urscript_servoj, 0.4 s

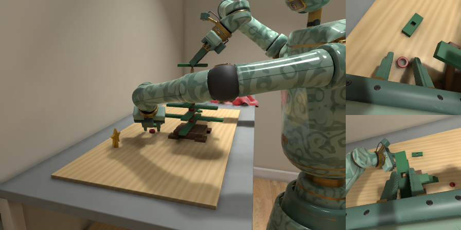R joints 139 12 -97 113 -134 113 73, 493 -22 289, 67 -14 -73, -19 -98 1, 23. L joints 95 11 -99 51 -67 59 -80, 652 -27 34, 5 -67 -74, -100 -7 -1, 40. Torso joints 228. Base. Camera 467 888 341, 11 -96 -26, -99 -11 0
servoj([2.4264, 0.2149, -1.6943, 1.9747, -2.3456, 1.9697, 1.2660]) # right
rq_move(201) # right
servoj([1.6543, 0.1888, -1.7352, 0.8841, -1.1732, 1.0306, -1.3938]) # left
rq_move(161) # left
set_torso([0.228])
set_base([0.000, 0.000, 0.0000])

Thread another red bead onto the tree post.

servoj([2.4079, 0.2111, -1.7062, 1.9917, -2.3640, 1.9641, 1.2923]) # right
rq_move(255) # right
servoj([1.6453, 0.1839, -1.7344, 0.8750, -1.1735, 1.0262, -1.4000]) # left
set_base([0.000, 0.000, 0.0001])
